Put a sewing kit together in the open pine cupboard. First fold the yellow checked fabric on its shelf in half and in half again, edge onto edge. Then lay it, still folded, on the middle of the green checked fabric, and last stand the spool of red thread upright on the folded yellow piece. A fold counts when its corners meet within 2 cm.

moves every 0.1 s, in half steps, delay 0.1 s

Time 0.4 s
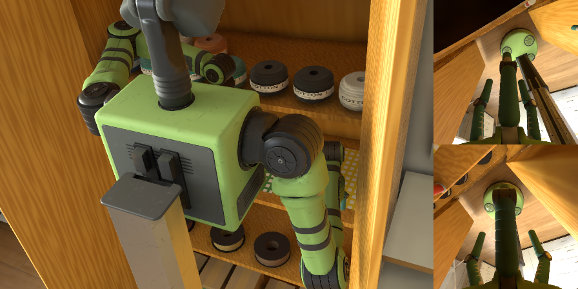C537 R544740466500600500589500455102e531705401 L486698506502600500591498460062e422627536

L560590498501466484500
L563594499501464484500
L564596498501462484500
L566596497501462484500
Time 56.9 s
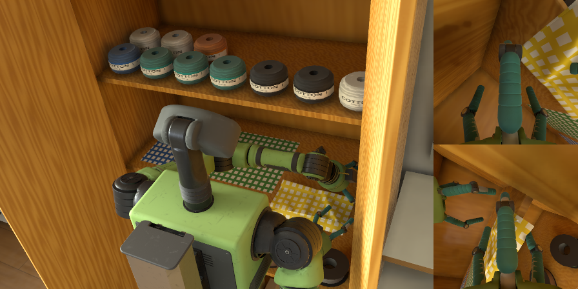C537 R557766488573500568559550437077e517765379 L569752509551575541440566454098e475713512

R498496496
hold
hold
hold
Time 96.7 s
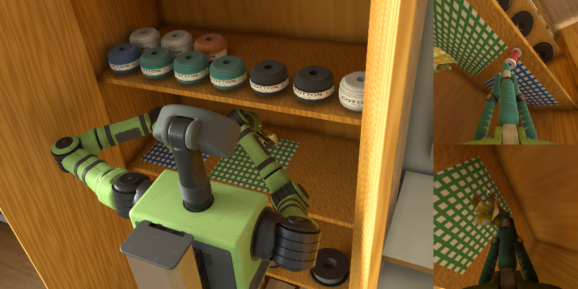C537 R505734572530564571524423560004e522732479 L449746553530591527435540435018e367699512

R494508537501498502500
hold
R500504504
hold
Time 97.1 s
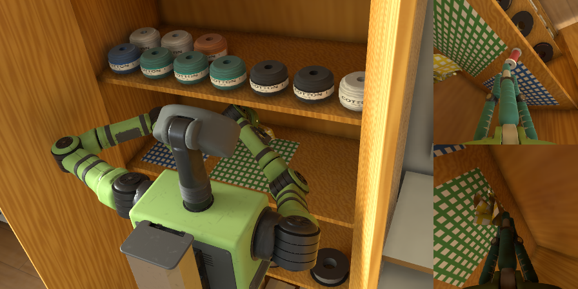C537 R503735578529564571524423560004e521724483 L449746553530591527435540435018e367699512

hold
hold
hold
hold
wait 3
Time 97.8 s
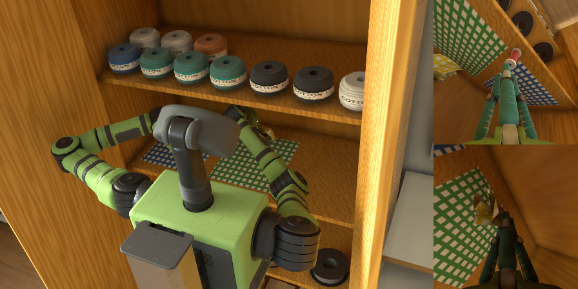C537 R503735579529564571524423560004e521725483 L449746553530591527435540435018e367699512

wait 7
R506514512e506492503
R509530522e509488504
R512548523e509498500
R507556514502500499500
R500558496506500499500
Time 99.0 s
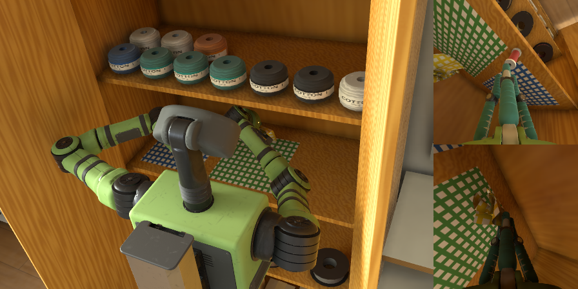C537 R505740581529564571524423560004e522723483 L449746553530591527435540435018e367699512

R491552478510500497500
R482544462510500497500
R479536452511500494500
R477530447511500494500
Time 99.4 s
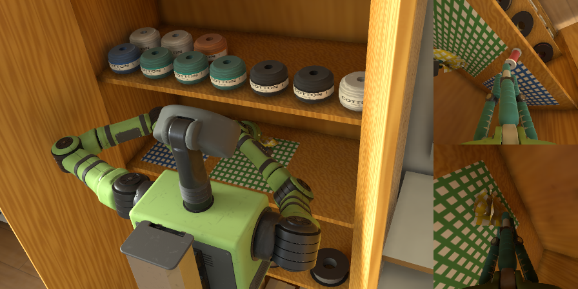C537 R504749579530560574522420556004e524731480 L449746553530591527435540435018e367699512

R476526445511500494500
R476526445510500497500
R478528449510500497500
R481532456507500496500
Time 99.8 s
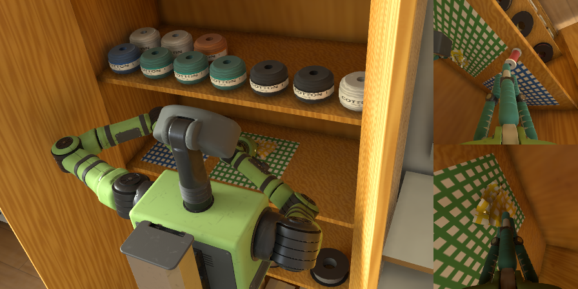C537 R499754569531554578520416550004e527741474 L449746553530591527435540435018e367699512

R484536465507500496500
R490534476
R492528484
R495516491
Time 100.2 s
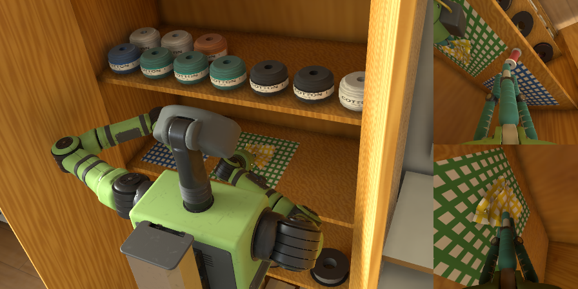C537 R496760562532550580518413546004e528747469 L449746553530591527435540435018e367699512

hold
hold
hold
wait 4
R500500500500500500520
